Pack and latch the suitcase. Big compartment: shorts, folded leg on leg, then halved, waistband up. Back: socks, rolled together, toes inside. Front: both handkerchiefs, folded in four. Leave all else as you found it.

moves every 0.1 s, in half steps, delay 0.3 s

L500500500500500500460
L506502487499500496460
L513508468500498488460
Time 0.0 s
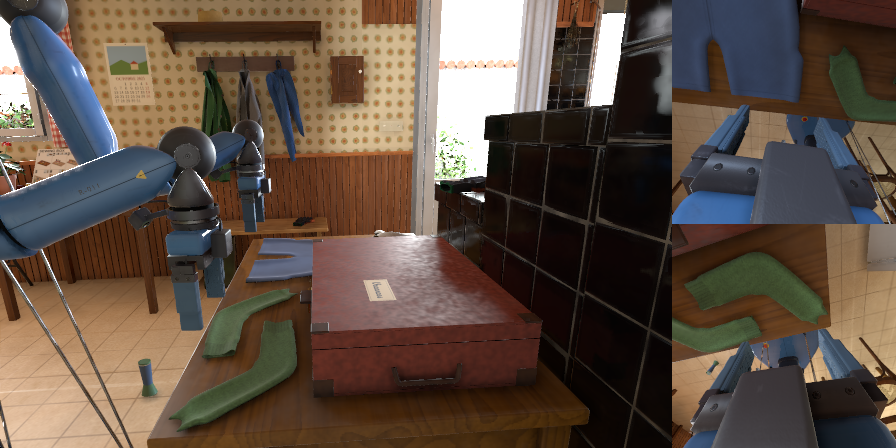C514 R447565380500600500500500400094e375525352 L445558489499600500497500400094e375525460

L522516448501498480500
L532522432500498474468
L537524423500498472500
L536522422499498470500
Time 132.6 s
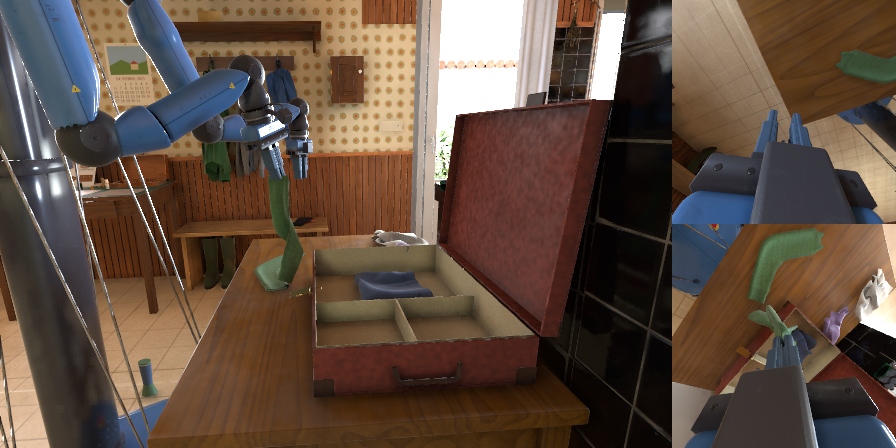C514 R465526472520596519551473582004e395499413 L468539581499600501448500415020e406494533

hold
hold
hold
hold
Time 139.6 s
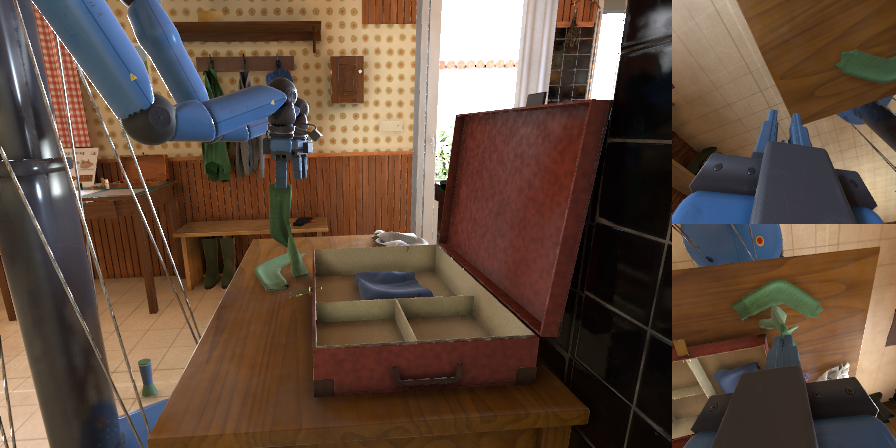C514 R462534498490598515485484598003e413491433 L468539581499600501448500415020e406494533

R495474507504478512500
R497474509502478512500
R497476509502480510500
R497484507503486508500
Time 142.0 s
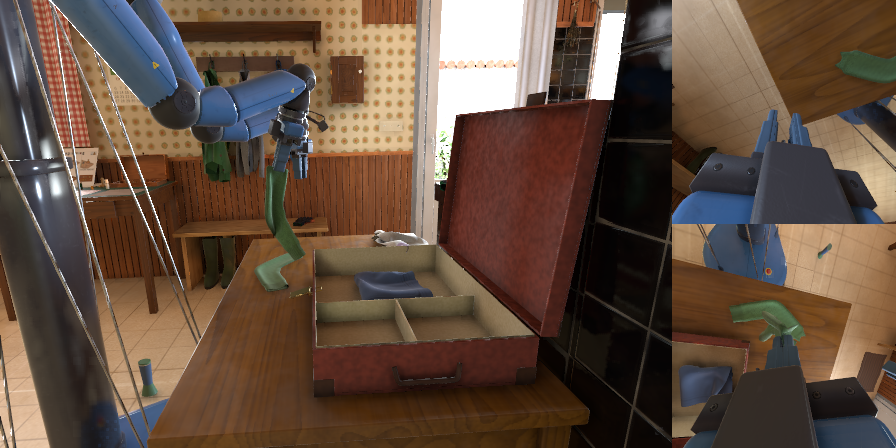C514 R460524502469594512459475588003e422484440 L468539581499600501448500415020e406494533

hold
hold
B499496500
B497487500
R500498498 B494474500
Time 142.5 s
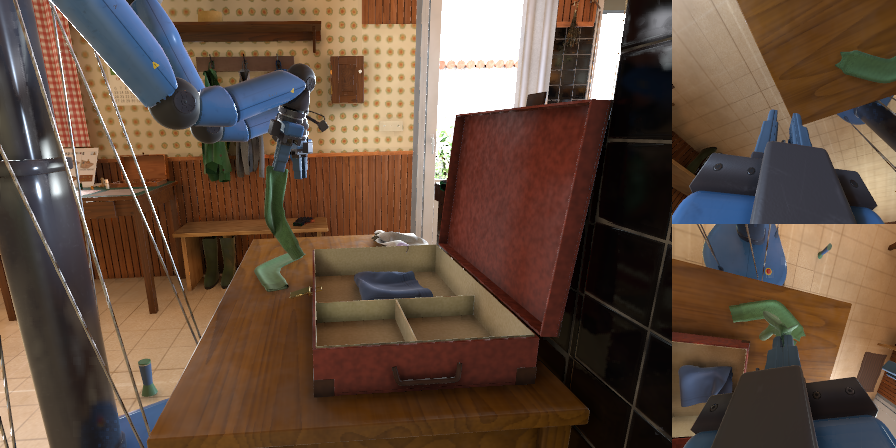C514 R460524502469594512459475588003e422484440 L468539581499600501448500415020e406494533

B492463500
B490455500
B489451500
B489451500
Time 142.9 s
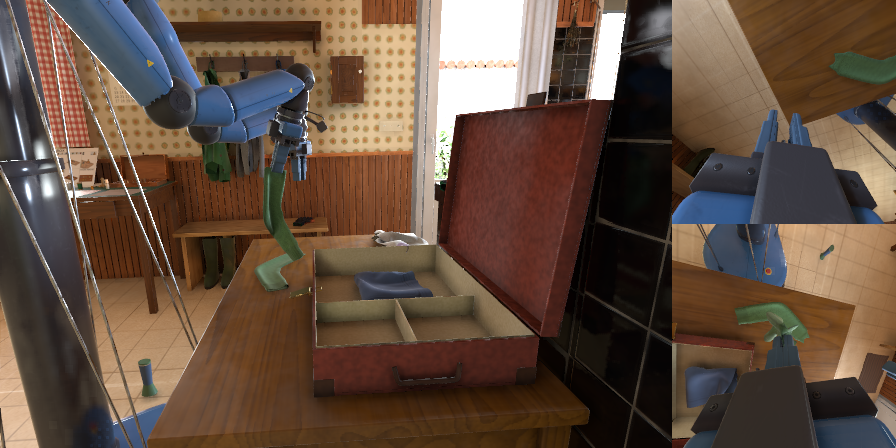C514 R459524496469594511459476588003e421484434 L467540575499600500448500415020e405494527

B490455500
B492463500
B494473500
B497485500
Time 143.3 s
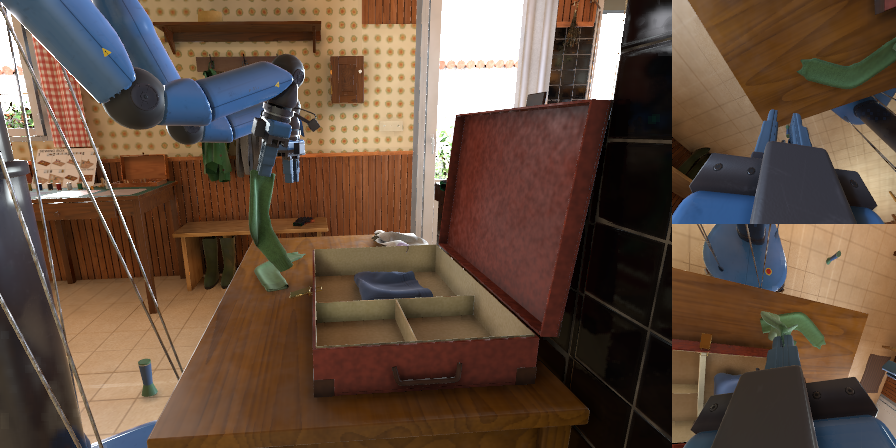C514 R455523471469594513459475588003e417484413 L463538551499600501448501415020e402494506

hold
hold
hold
hold
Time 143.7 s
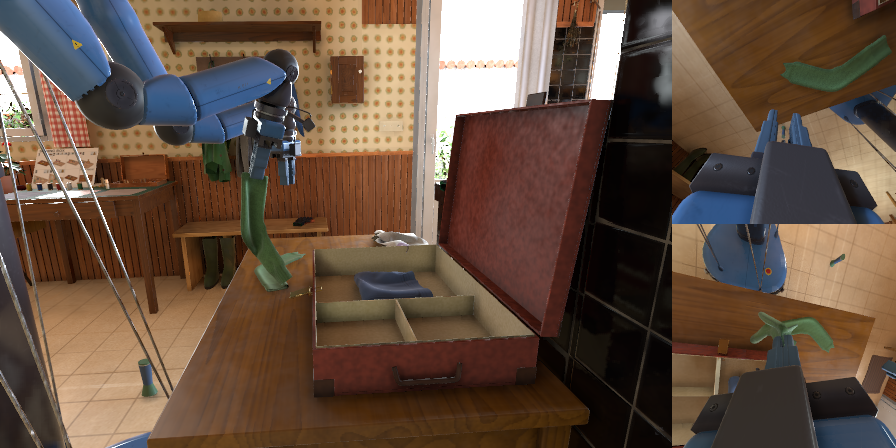C514 R453523461469594513459475588003e415484400 L461538541499600501448501415020e399494493

hold
hold
hold
hold
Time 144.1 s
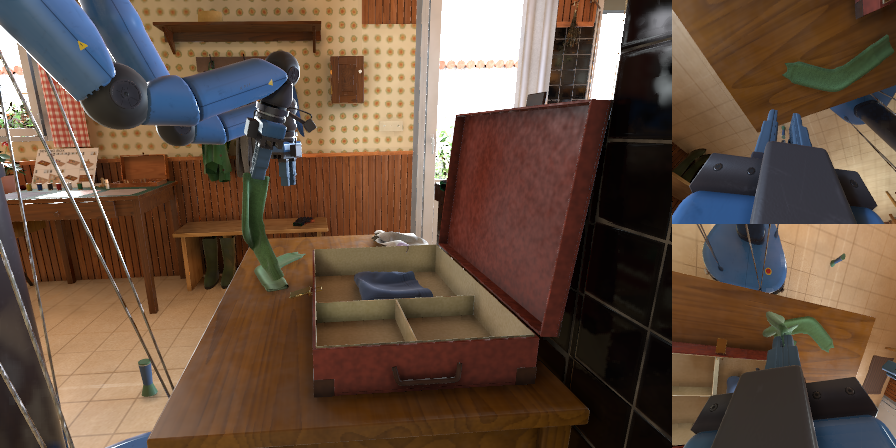C514 R453524463469594512459475588003e415484401 L462539542499600501448500415020e400494493

hold
hold
hold
hold
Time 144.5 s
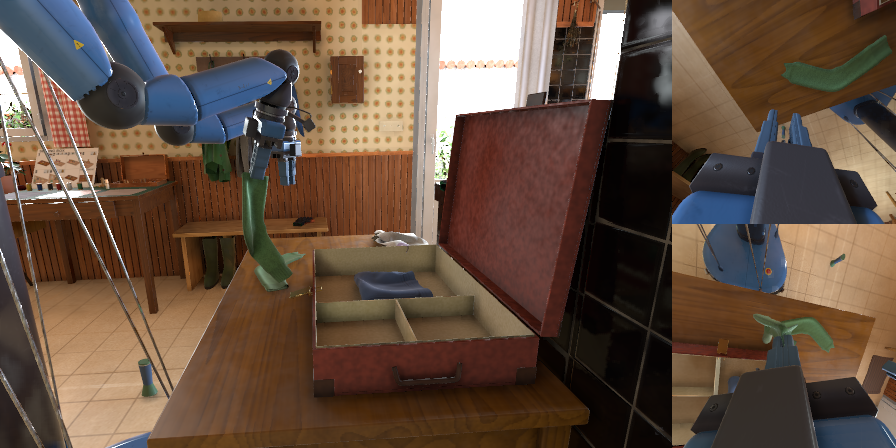C514 R453524462469594512459475588003e415484400 L462539541499600501448500415020e400494493

hold
hold
hold
hold
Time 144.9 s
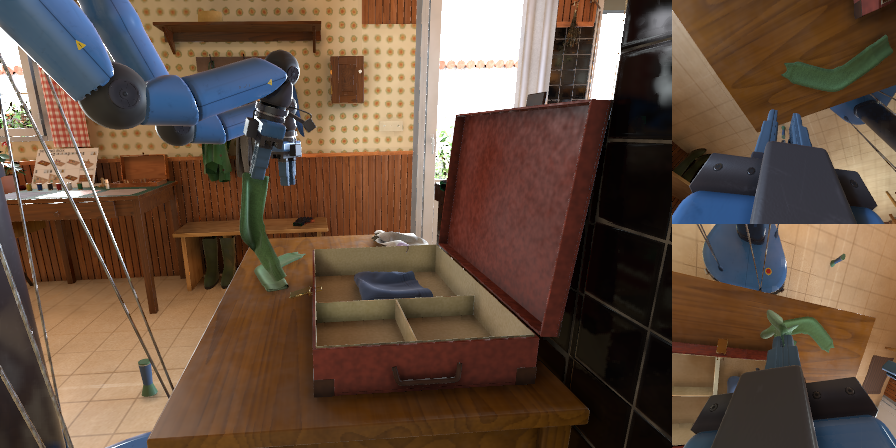C514 R453524463469594512459475588003e415484401 L462539542499600501448500415020e400494493

hold
hold
hold
R500500500
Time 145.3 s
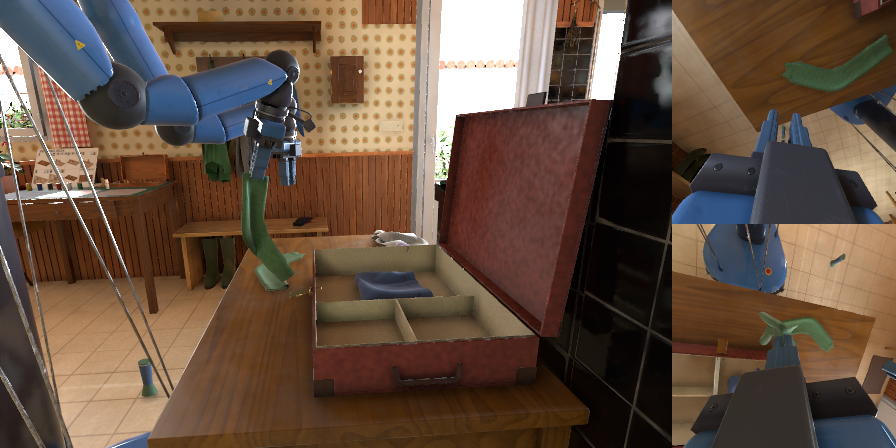C514 R453524463469594512459475588003e415484400 L462539542499600501448500415020e400494493

R498510502
R497522507500502498500
R496532511
R496536515500504498500
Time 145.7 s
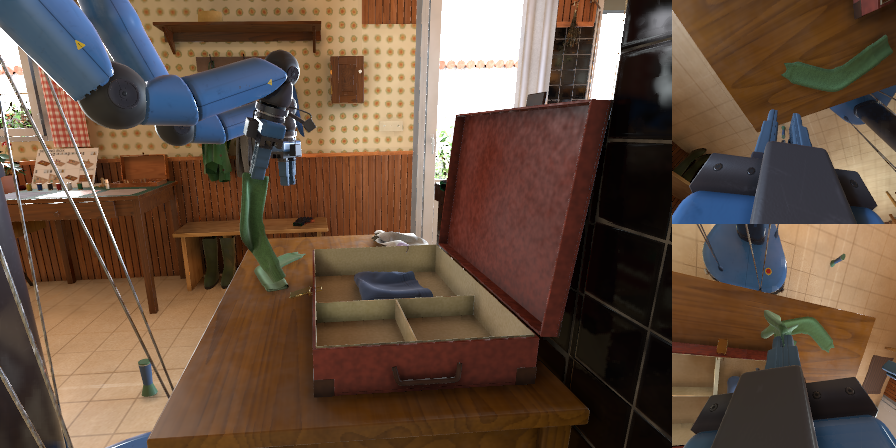C514 R453524463469594512459475588003e415484401 L462539542499600501448500415020e400494493

R499534522499506496500
R499528531499510496500
R499524535499512494500
R499526535499512494500
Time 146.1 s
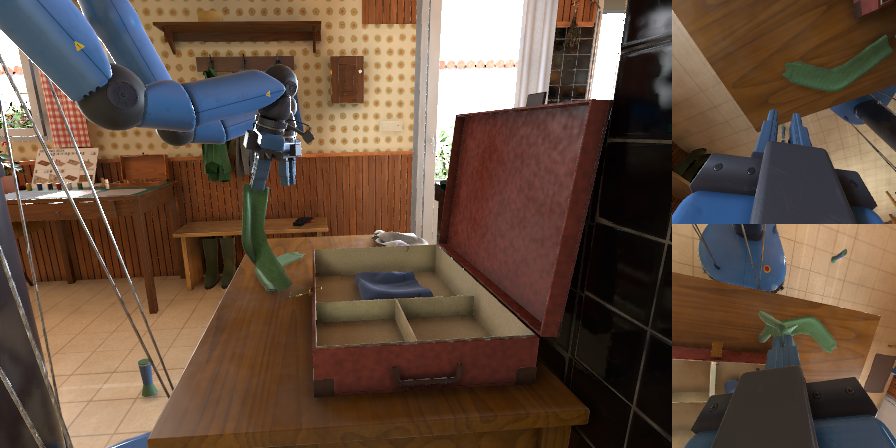C514 R452531466471595513461476589003e414485401 L462539542499600501448500415020e400494493

R499526535499510494500
R497526535499510494500
R497526533499514494500
R499526533499516494500
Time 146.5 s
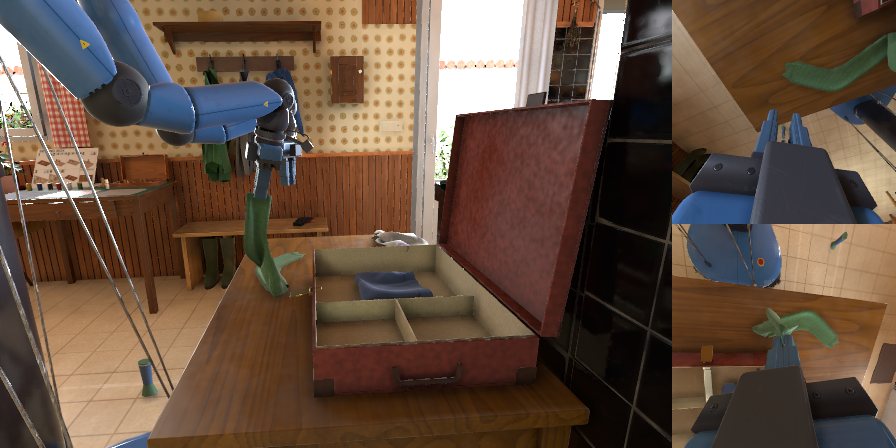C514 R452537473475596514467478592003e414483404 L462539542499600501448500415020e400494493

R503526534499516494500
R503528534501518494500
R503528534501520494500
R505528532499522494500
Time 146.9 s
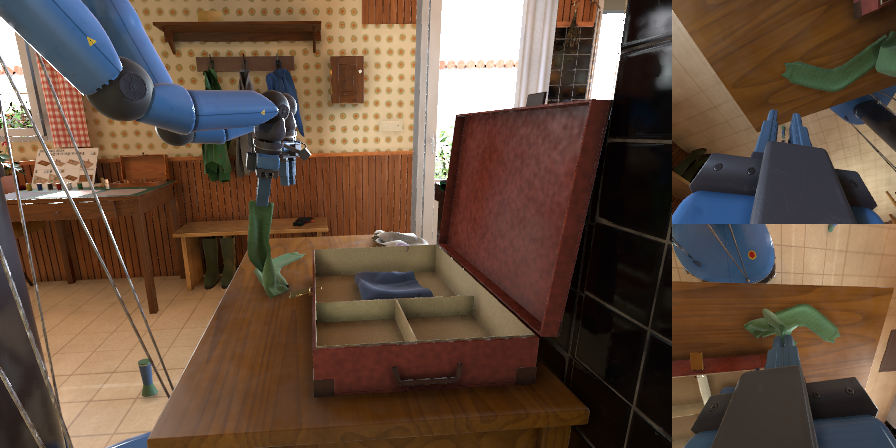C514 R452544481481597515476481595003e413481408 L462539542499600501448500415020e400494493

R505526530499522494500
R502526528499520494500
R504522524499516494500
R500514516499510496500
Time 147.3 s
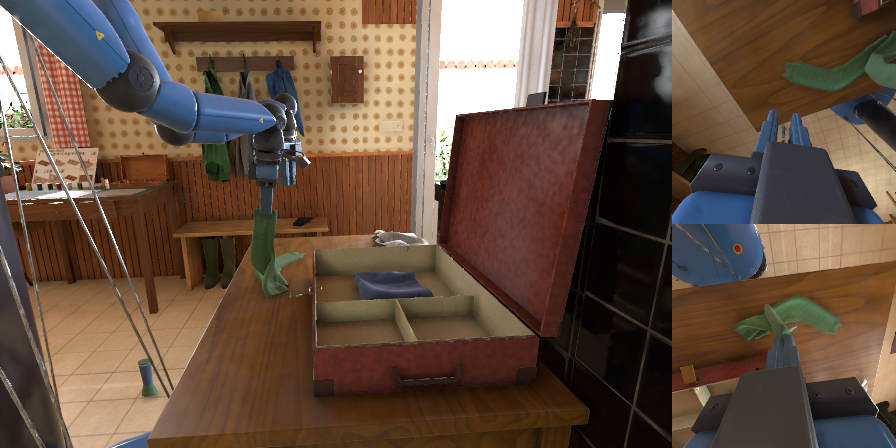C514 R453550488487598517491482598003e414477413 L462539542499600501448500415020e400494493

R501506508500506498500
hold
hold
hold
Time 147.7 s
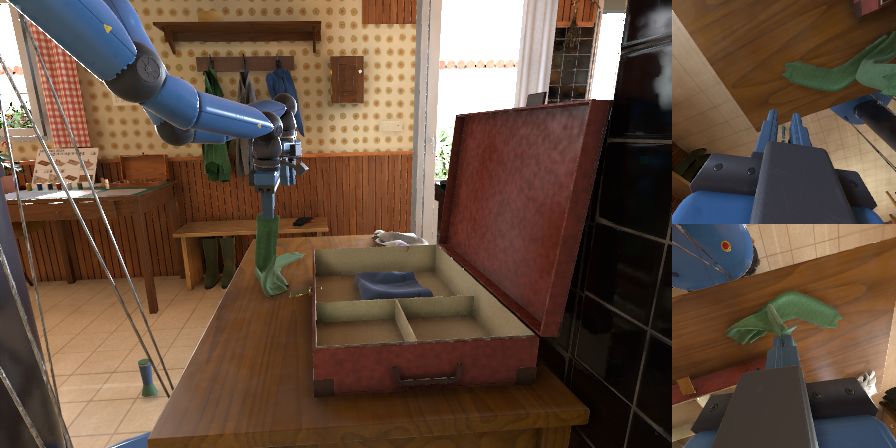C514 R453554493492598517500483599003e415473418 L462539542499600501448500415020e400494493

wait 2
R500500498 B500501500
R499500496 B500502500
R499500494 B500503500
R499500492 B501504500
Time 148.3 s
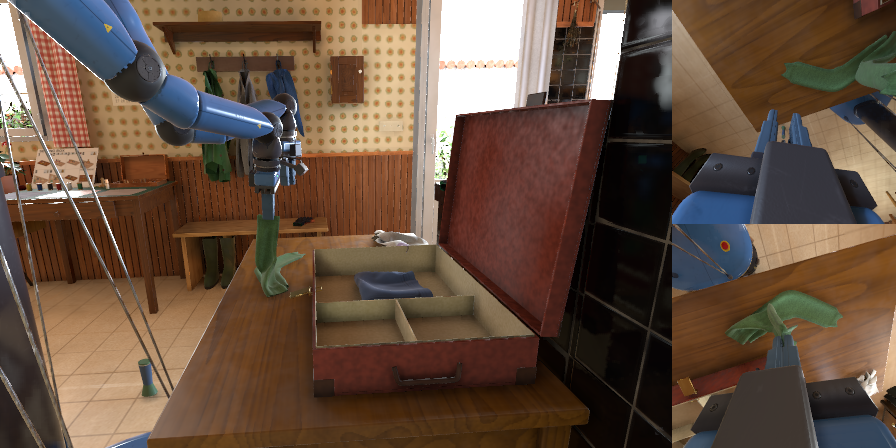C514 R454554493492598517501483598003e415473419 L462539542499600501448500415020e400494493

R498500488 B501506500
R500498488 B501507500
R500500484 B500508500
R497500482 B501509500
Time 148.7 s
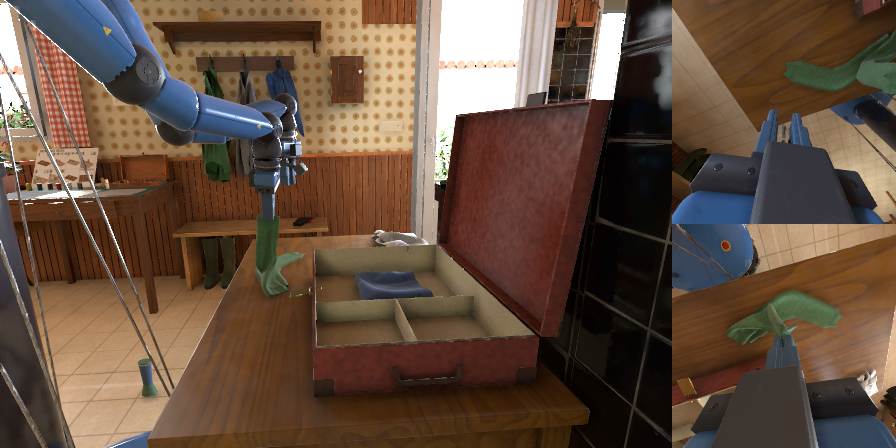C514 R453554492492598517501483598003e414474418 L462539543499600501448500415020e400494495

R497500480 B501510500
R499500478 B501511500
R498500476 B501512500
R498500476 B501513500
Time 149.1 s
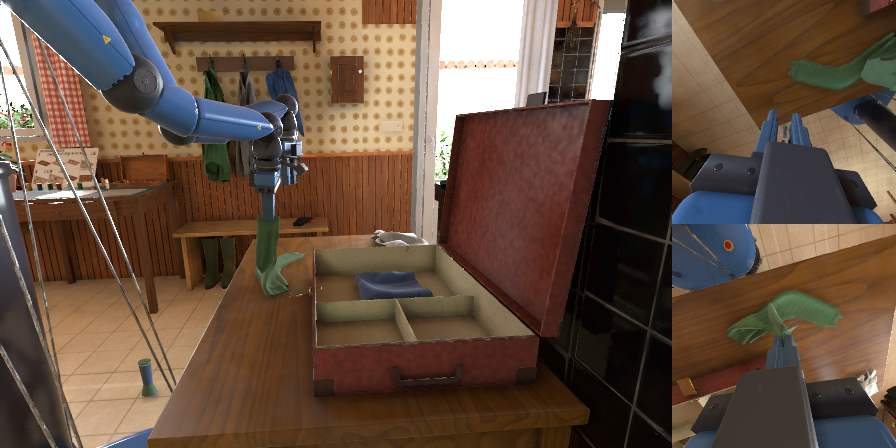C514 R454554492492598517501483598003e413478418 L462539546499600501448500415020e400494498

R498500474 B501513500
R498500472 B501514500
R497500470 B501515500
R499500468 B501515500
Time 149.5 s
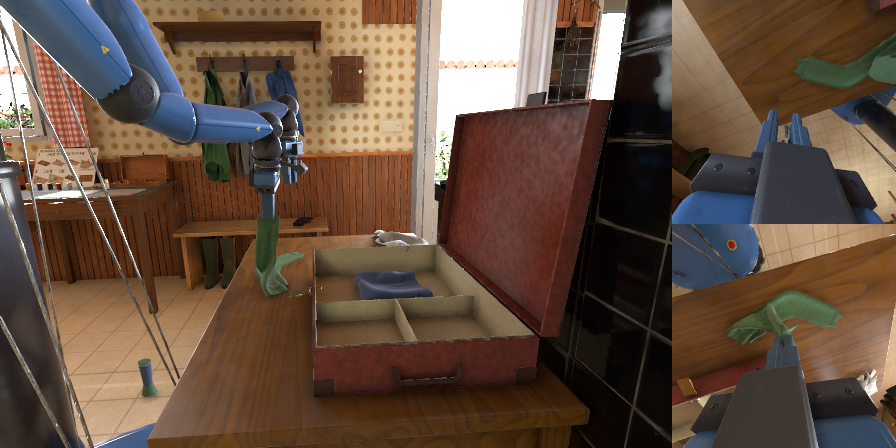C514 R454554493492598517501483598003e411482418 L462539552499600501448500415020e400494503

R499500468 B502515500
R497500468 B502516500
R497500468 B501517500
R499500468 B501517500
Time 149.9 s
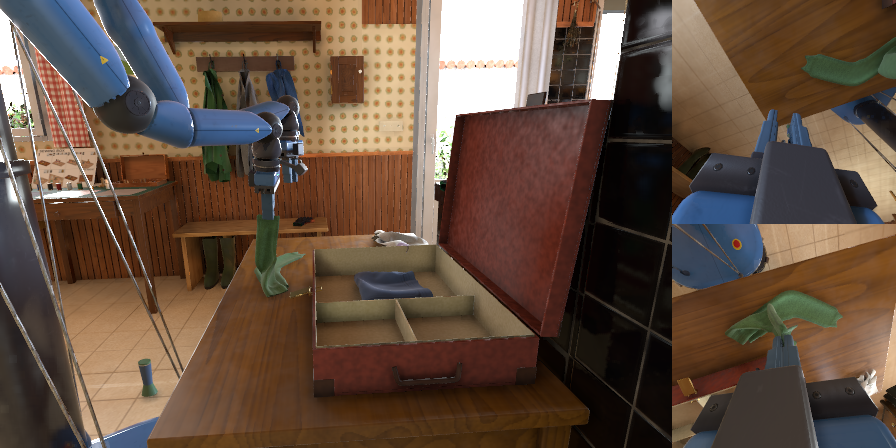C514 R454554492492598517501483598003e409486419 L462539558499600501448500415020e400494510

R497500468 B502517500
R497500468 B502517500
R497502466 B501516500
R499500466 B501516500
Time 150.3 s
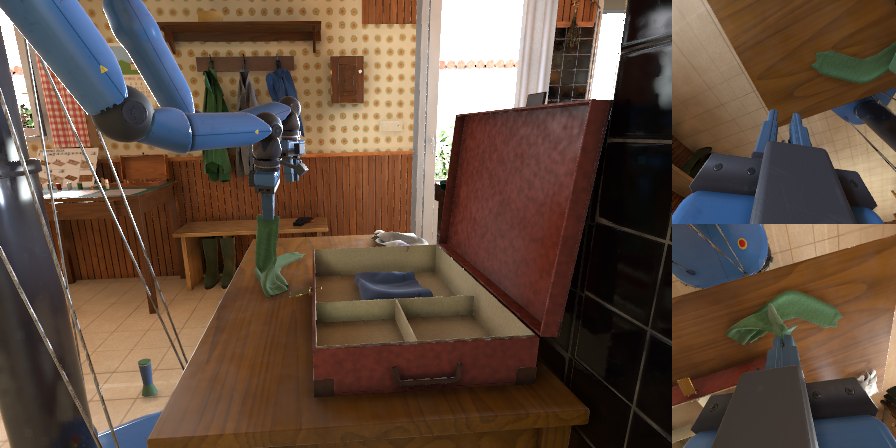C514 R454554492492598517501483598003e406490421 L463539565499600501448500415020e401494517

R499498466 B501516500
R497498468 B501516500
R497500470 B501515500
R498502472 B502515500
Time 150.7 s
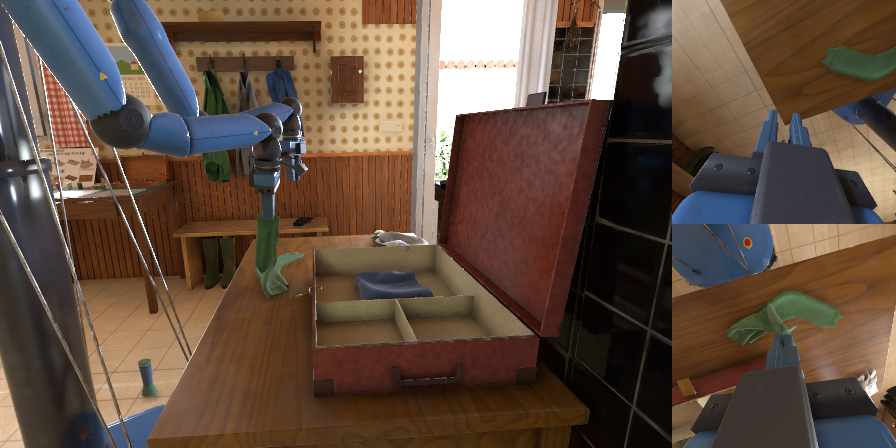C514 R454554493492598517501483598003e404493423 L463539573499600501448500415020e401494524

R498500474 B502514500
R500500474 B501513500
R500500474 B501512500
R498498476 B501511500
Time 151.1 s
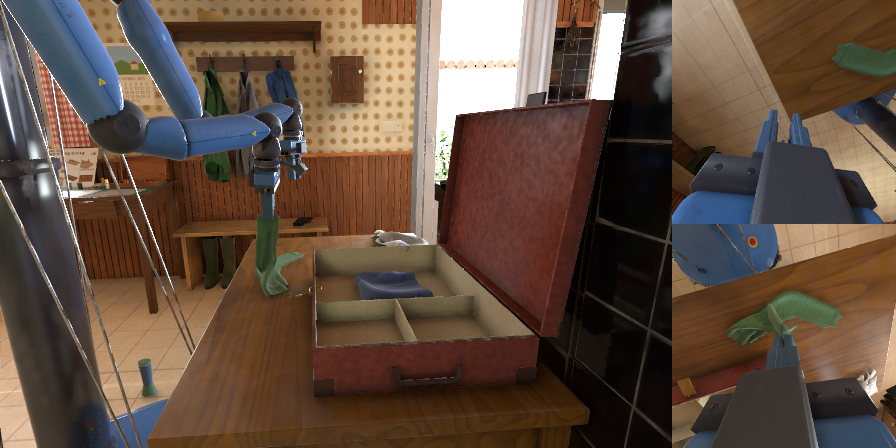C514 R453554493492598517501483598003e402495425 L463539580499600501448500415020e401494531

R497500478 B501511500
R497500480 B501510500
R500498484 B501509500
R500500486 B500507500
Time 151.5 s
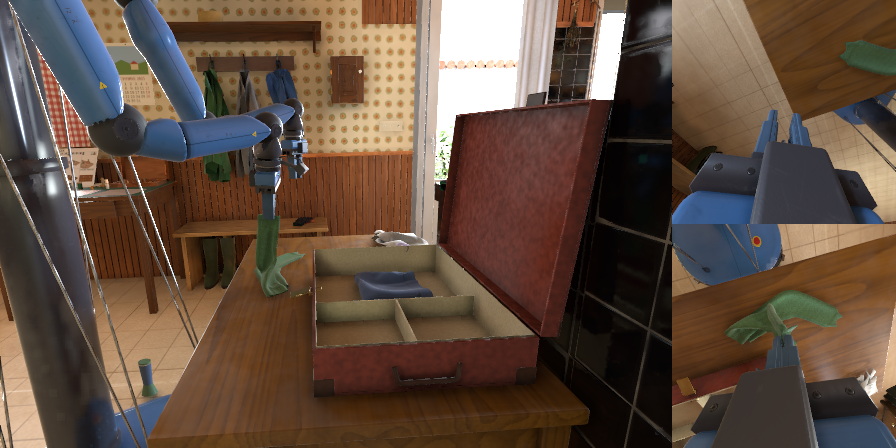C514 R454554493492598517501483598003e400496427 L464539585499600501448500415020e401494537

R500500486 B500506500
R498500488 B501505500
R499500492 B501504500
R499500494
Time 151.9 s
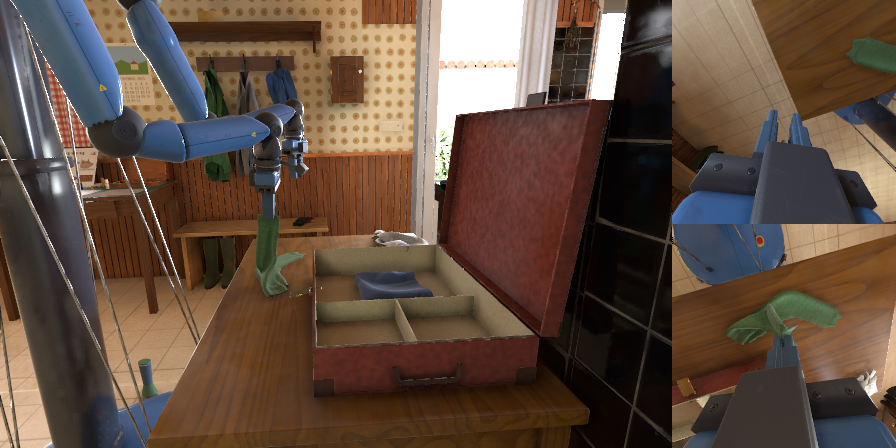C514 R454554493492598517501483599003e398497429 L464539589499600501448500415020e401494541

B500501500
hold
hold
hold
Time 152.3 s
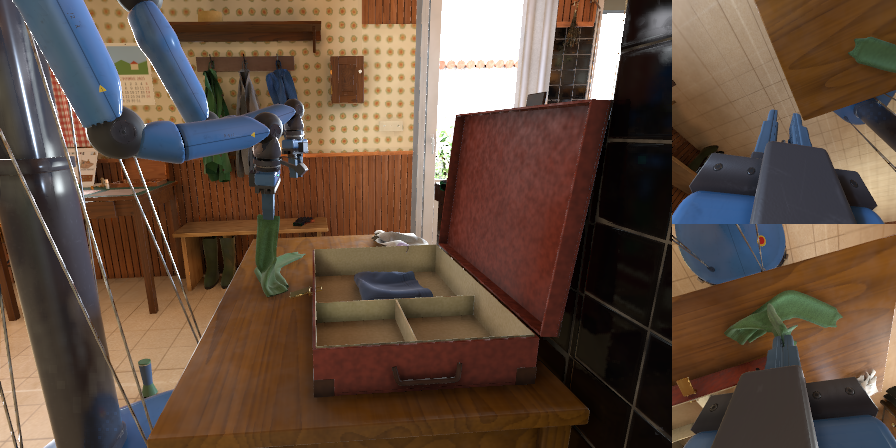C514 R454554493492598517501483598003e398497429 L464539591499600501448500415020e402494542

hold
R500498500 L500500500
L500506500
Re500514500 L500512500e500514500
Re500522500 L500518500e500522500
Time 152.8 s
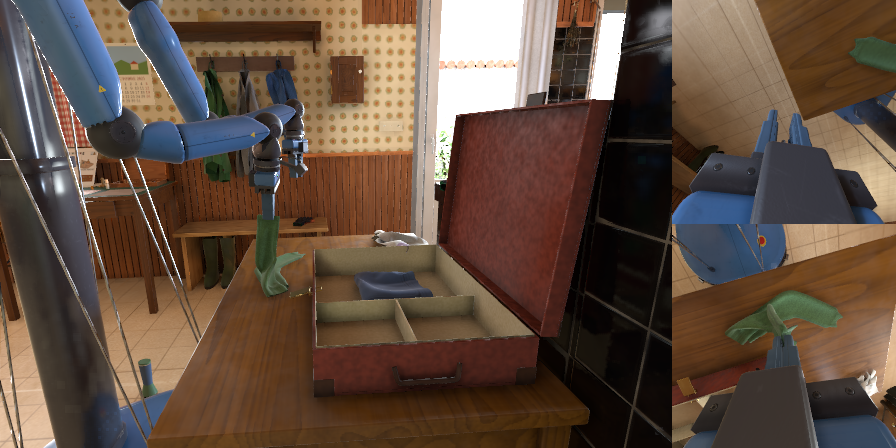C514 R454554493492598517501483598003e398497429 L464539591499600501448500415020e402494542

Re500526500 L500522500e500528500
Re502528502 L500526500e500530500
R500498500e502534502 L500534500e500534500
Re505536503 L500536500e500538500
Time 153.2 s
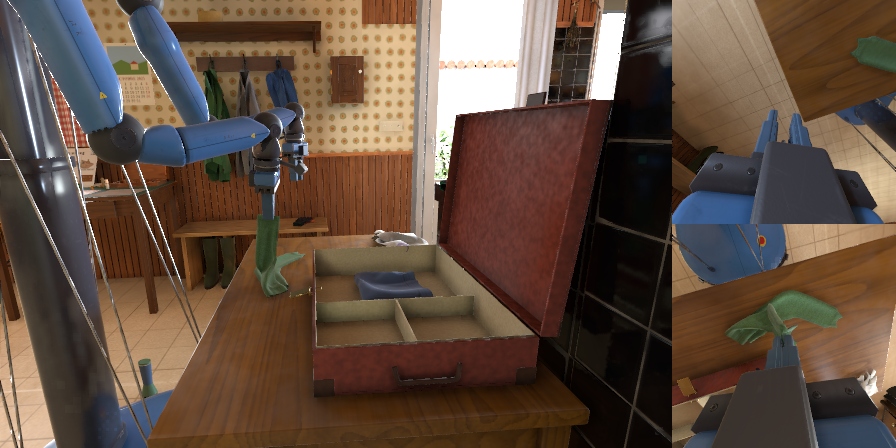C514 R454554493492598517501483598003e398500429 L464542591499600501448500415020e402496542

Re505538503 L500538500e500540500
Re505538505 L500540500e500540500
Re507538505 L500540500e500540500
Re507538507 L498540500e500540500
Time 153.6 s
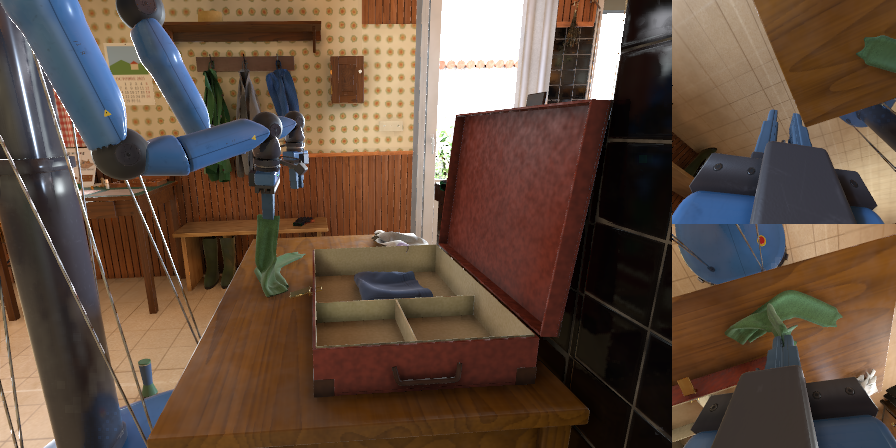C514 R454554493493598517501483598003e398507430 L464550591499600501448500415020e402504542

Re507538507 L498538500e500540500
Re507536507 L500536498e500538500
Re507532507 L500532498e500534500
R500500500e507526505 L500528500e500528500
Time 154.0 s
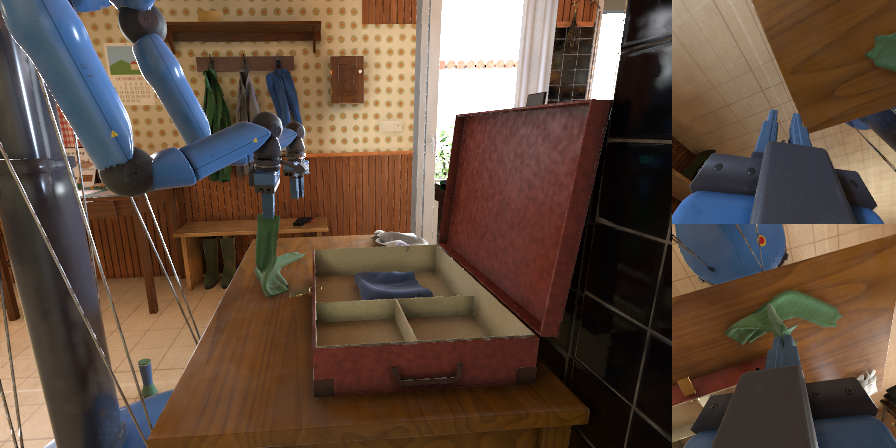C514 R454554493493598517501483598003e399515431 L464559591499600501448500415020e402513542

Re507520505 L500522500e500522500
R500502500e505516503 L500516500e500518500
Re502510502 L500510500e500512500
hold
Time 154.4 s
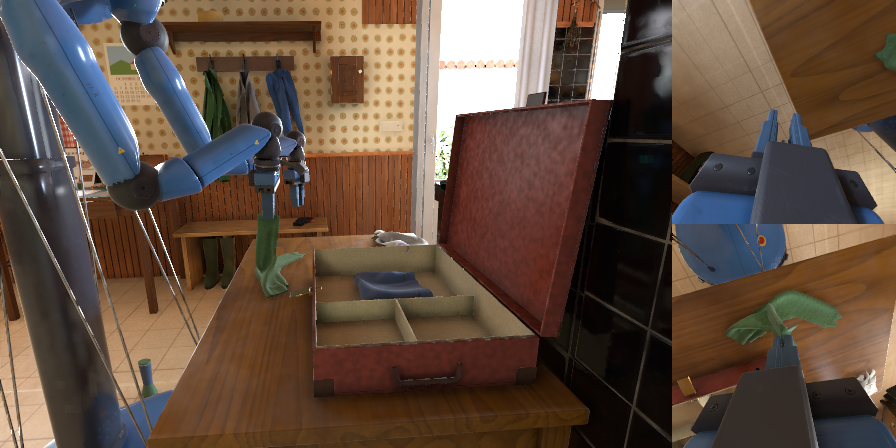C514 R454554493493598517501483598003e401522432 L464566591499600501448500415020e402520542

hold
R499506508500504500500
R499514518500508498500
R500520528498512498500
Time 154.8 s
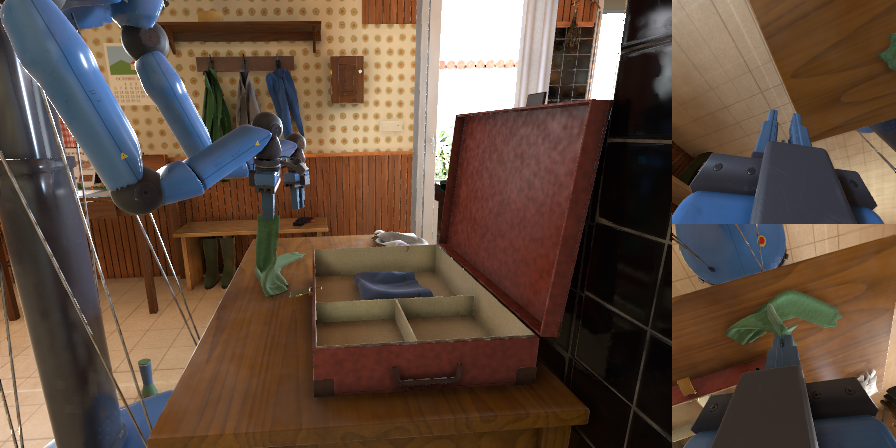C514 R454554493492598517501483598003e402525433 L464568591499600501448500415020e402523542

R501522534498514498500
R501524534498516498500
R499524535500516498500
R499524535500516498500
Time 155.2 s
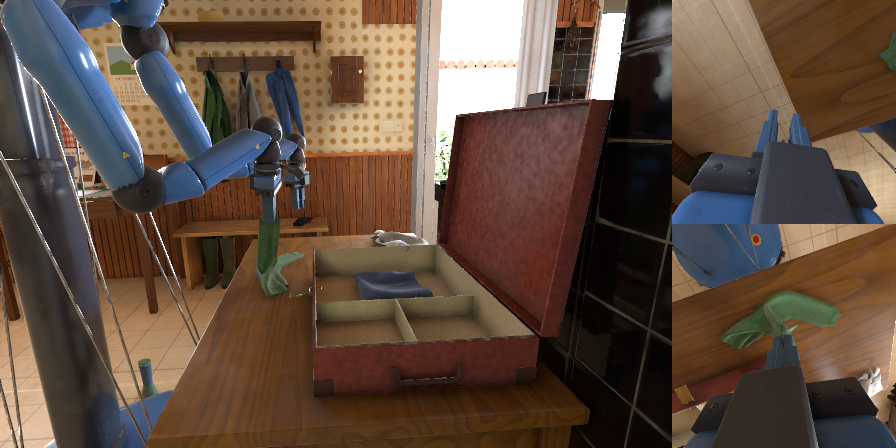C514 R454558497494598517508484598003e402524434 L464568591499600501448500415020e402523542

R499524535498516498500
R501526534497516496500
R501526534499516496500
R505528532500514498500
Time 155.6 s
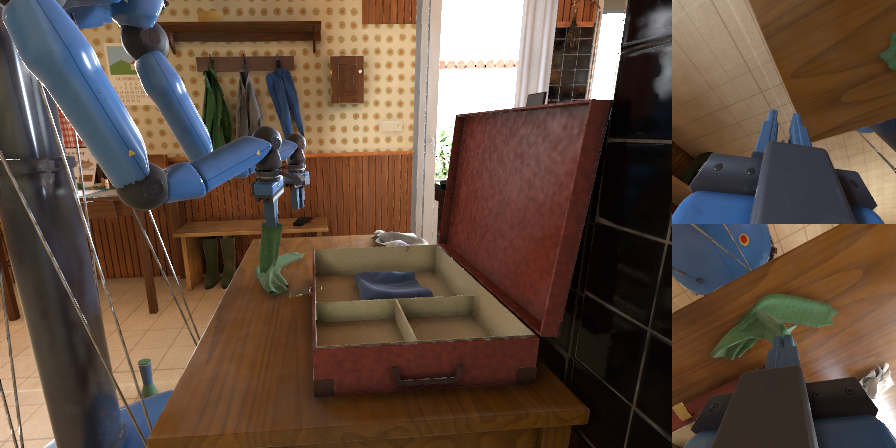C514 R454563505497599516519485597003e402523437 L464568591499600501448500415020e402523542

R509530529500514498500
R510530527500514498500
R510532527498514498500
R511530529498514498500
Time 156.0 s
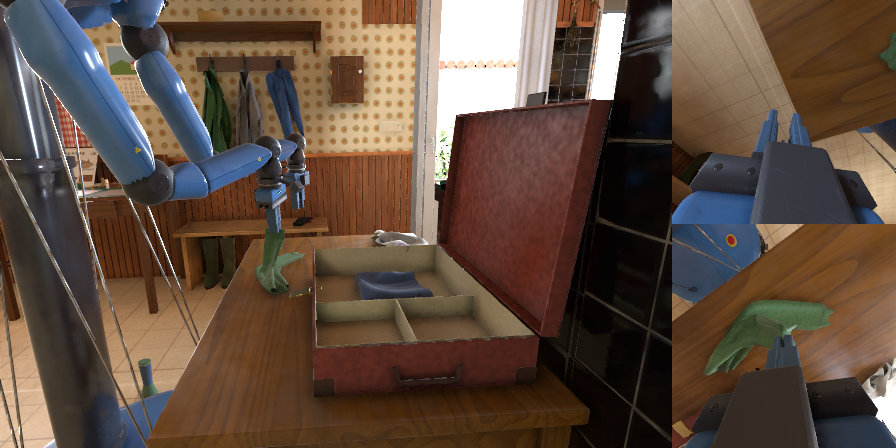C514 R455569513501599515530486594003e403522441 L464568591499600501448500415020e402523542

R511530529500514498500
R510530527500512498500
R510532525498512498500
R512532522498510498500
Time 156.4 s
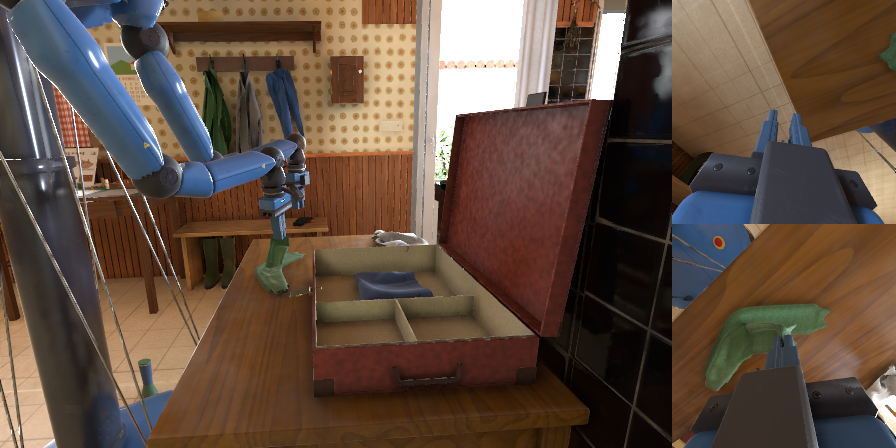C514 R457577519504599513540487591003e405519447 L464568591499600501448500415020e402523542

R514532522498510500500
R514534522498510500500
R513532520498508500500
R511526517498506500500
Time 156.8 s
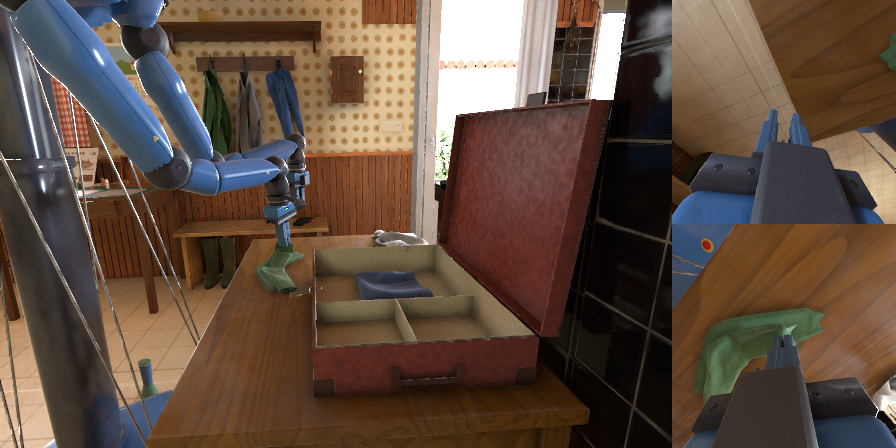C514 R459584524505599511547488587003e408516452 L464568591499600501448500415020e402523542

R508516511498504500500
R503506506
hold
hold
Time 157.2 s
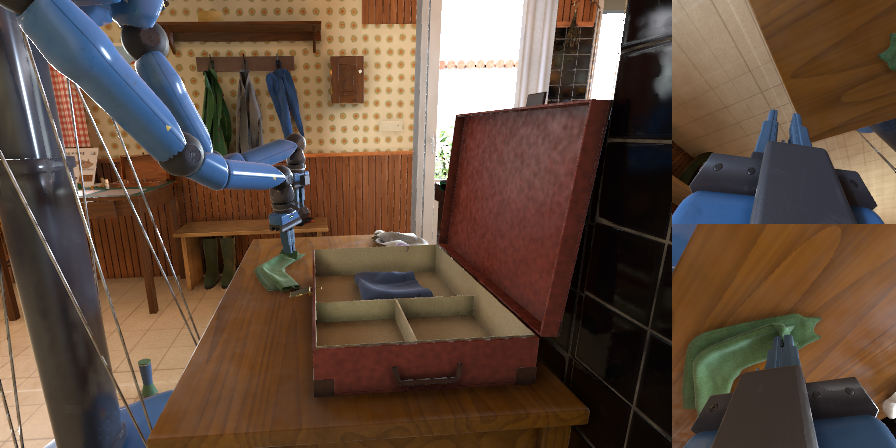C514 R462591528505600508553490584003e413509460 L464568591499600501448500415020e402523542

R500506500
R500514502496502503500
R501514504497506505500
R501510504496508503500
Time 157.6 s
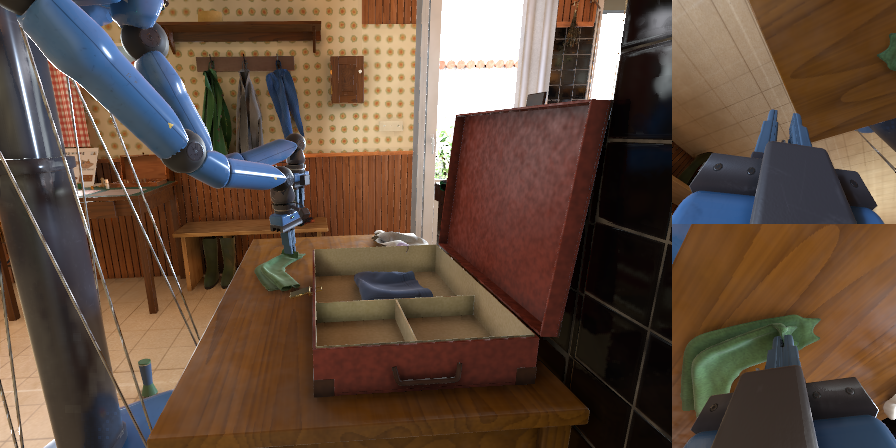C514 R462591529505600508553490584003e414508462 L464568591499600501448500415020e402523542

R502506500498508500500
R500502500500510500500
R500502500500512502500
R500500502500512502500
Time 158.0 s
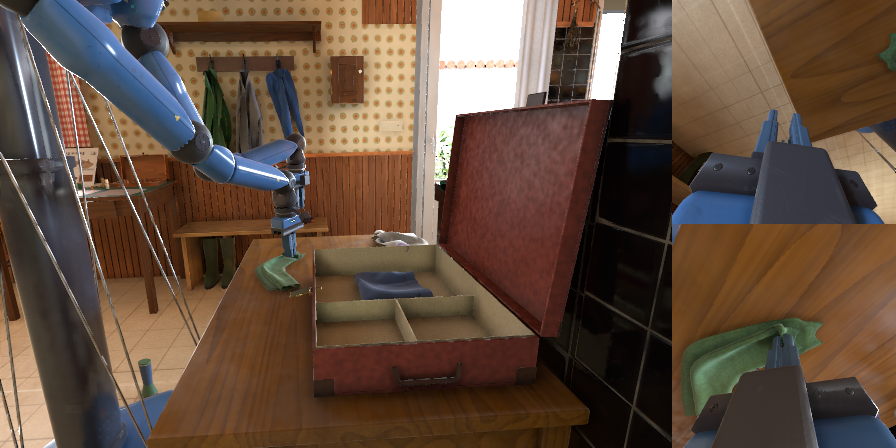C514 R463594530504600505557494582003e417503466 L464568591499600501448500415020e402523542

R500500502500512500500
R500500502502512500500
R500500500502508500500
R500500500500506500500
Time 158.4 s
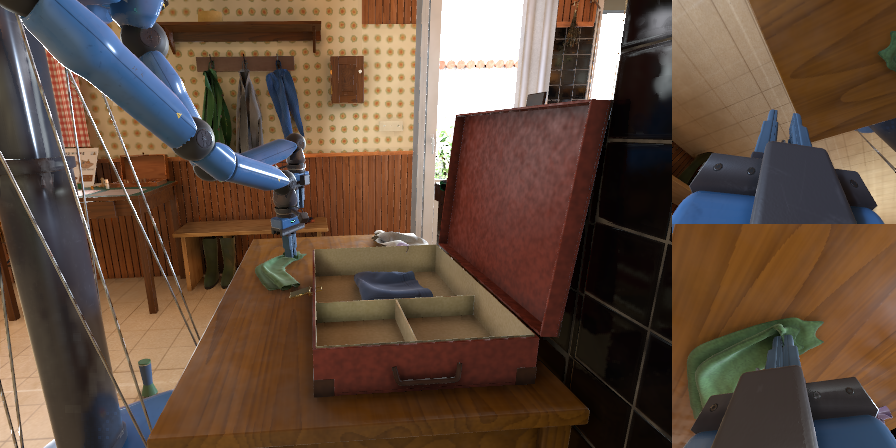C514 R463594530503600505564494577003e418501467 L464568591499600501448500415020e402523542

R500500500
hold
hold
hold
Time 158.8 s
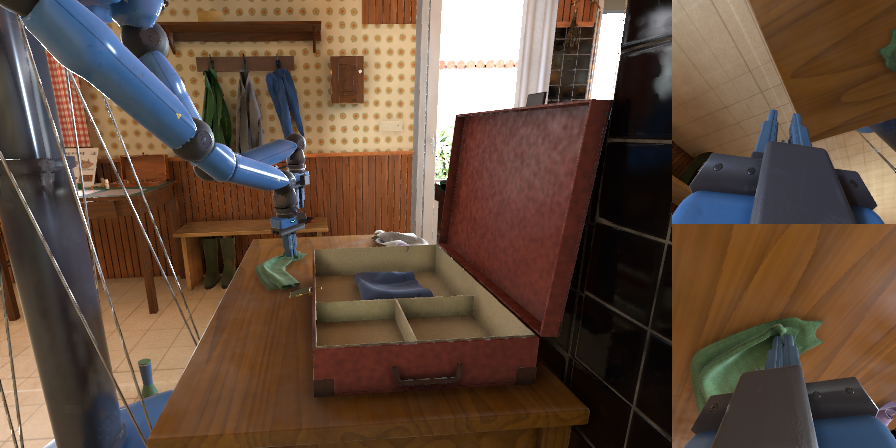C514 R463594530504600506568493573003e418502467 L464568591499600501448500415020e402523542

R500500500500500500533
hold
hold
hold
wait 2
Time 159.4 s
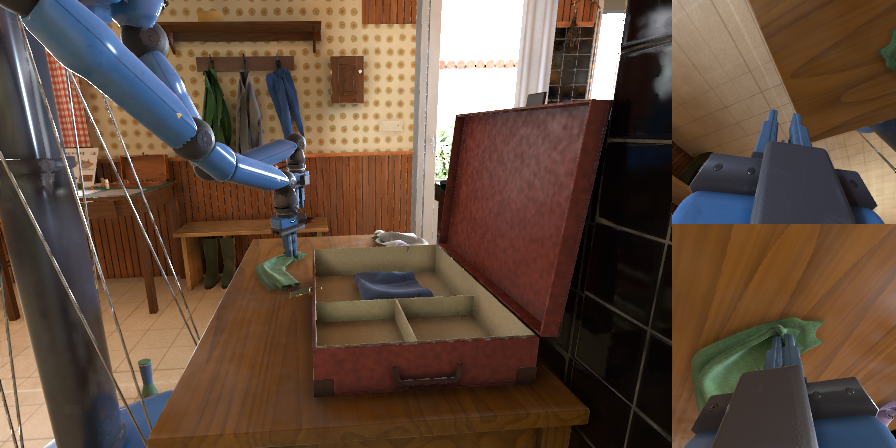C514 R463594530504600506568493573013e418501467 L464568591499600501448500415020e402523542

hold
hold
R500482500
R500464500
R500460500
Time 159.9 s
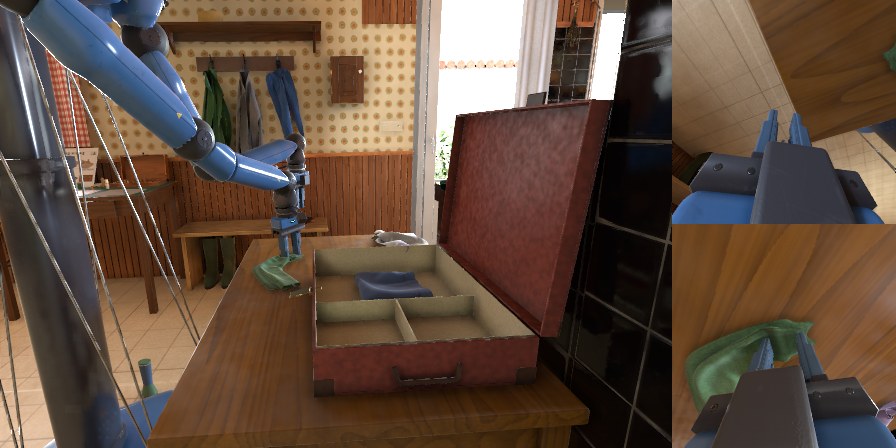C514 R463594530504600506568493573036e418501467 L464568591499600501448500415020e402523542

R500462502
R500478502
R500492500
hold
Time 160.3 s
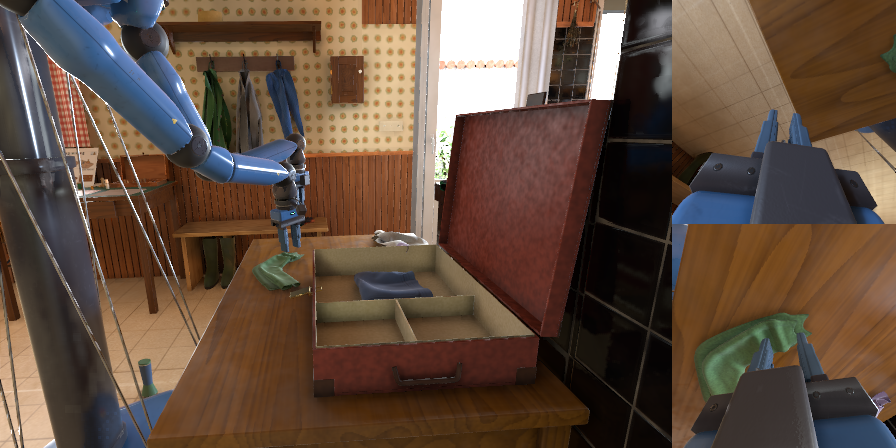C514 R463587530504600506568493573036e416505464 L464568591499600501448500415020e402523542

R500500500
R499500496500500502540
R497498480498504502540
R496498462498508500540
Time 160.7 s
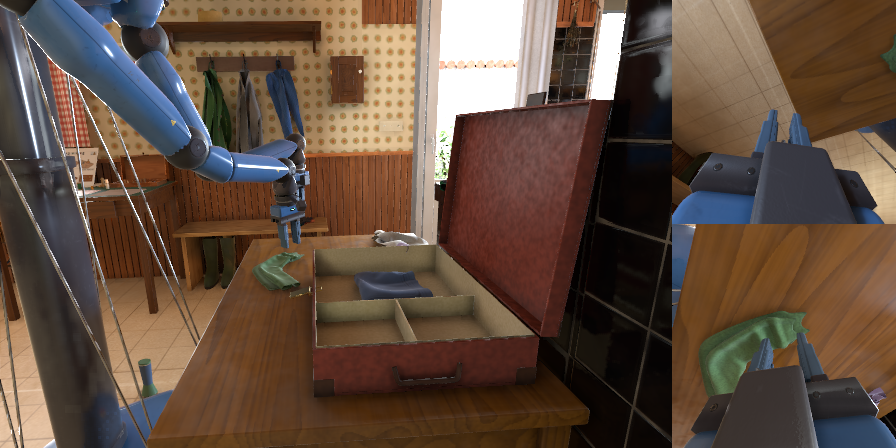C514 R463585530504600506568493573036e415506463 L464568591499600501448500415020e402523542

R495498442498510502540
R493498428496512503540
R492498424496514503540
R494498424496514503500
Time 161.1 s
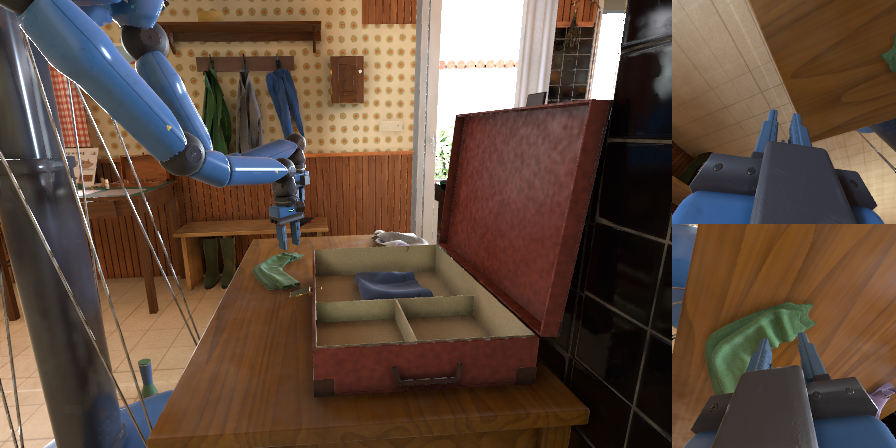C514 R463585524503600505571495570047e414509460 L464568591499600501448500415020e402523542

R495496426496514503500
R493498426494514503500
R493504426496514503500
R493510428498512502500
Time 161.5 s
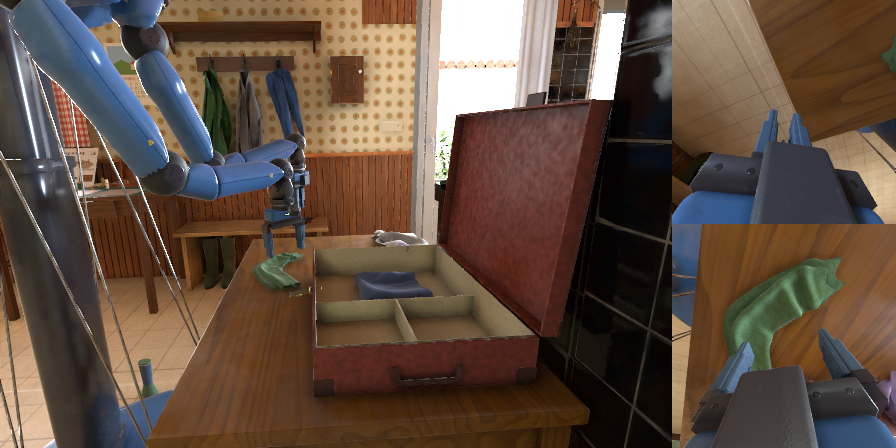C514 R462584508501600502578497563094e408518447 L464568591499600501448500415020e402523542

R495516428498512502500
R495518430498512500500
R495516444498510500500
R496512462500508500500
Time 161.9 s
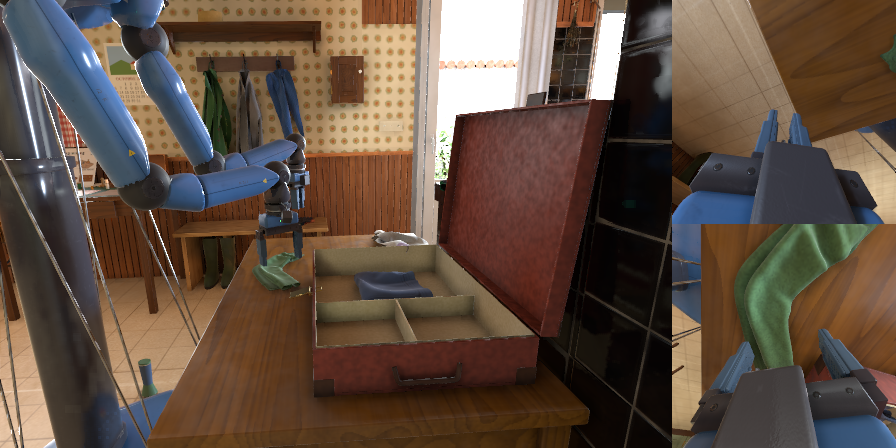C514 R461586492500600501584500554094e403523437 L464568591499600501448500415020e402523542

R497506482
hold
hold
hold
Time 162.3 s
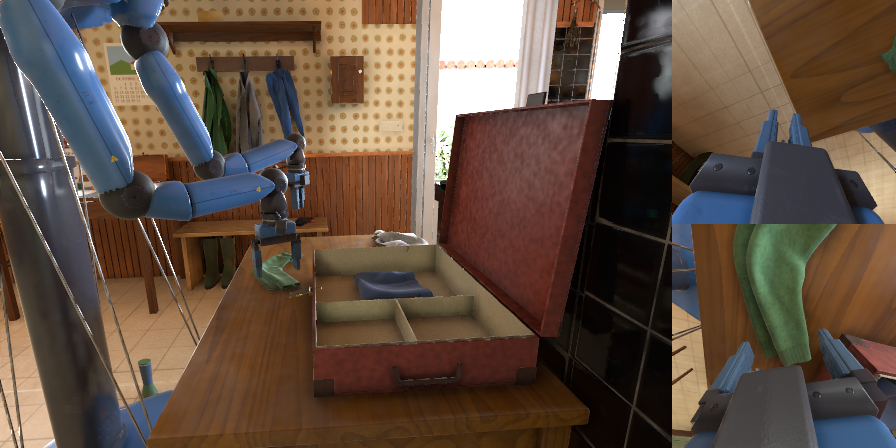C514 R460589481499600500588500548094e398526429 L464568591499600501448500415020e402523542

R500506500
R498512500
R498516500
R496520499
